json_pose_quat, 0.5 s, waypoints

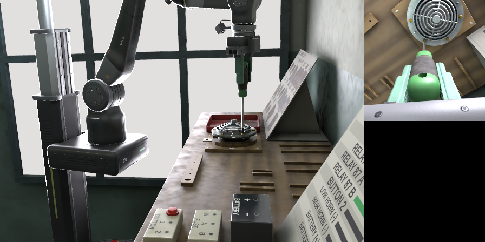R 609 -99 220, 0 0 -100, 31 95 0, 31. Base. Camera 893 -1253 378, -38 90 -23, 93 38 -4
{"arm": {"position": [0.609, -0.099, 0.220], "rotation": [0.001, -0.159, -0.987, 0.000], "gripper": 0.031}, "base": [0.000, 0.000, 0.000]}

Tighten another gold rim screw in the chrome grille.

{"arm": {"position": [0.606, -0.102, 0.216], "rotation": [0.001, -0.611, -0.792, -0.001], "gripper": 0.021}}
